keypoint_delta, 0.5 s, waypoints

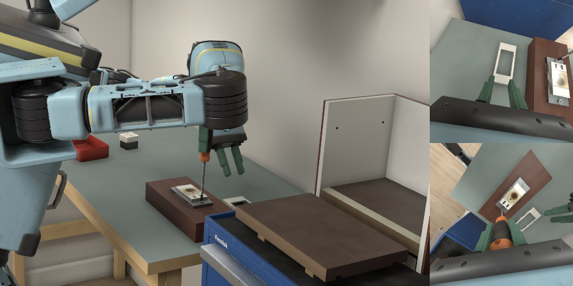R 1 521 1599, 0 100 0, 9 0 100, 33. L 83 642 1763, 32 77 -56, -87 0 -49, 30. Base. Camera 728, 2 31 95, 100 -5 0

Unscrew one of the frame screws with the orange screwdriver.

R501500500485499548514499456 L500500500500499500500500501 B500500500
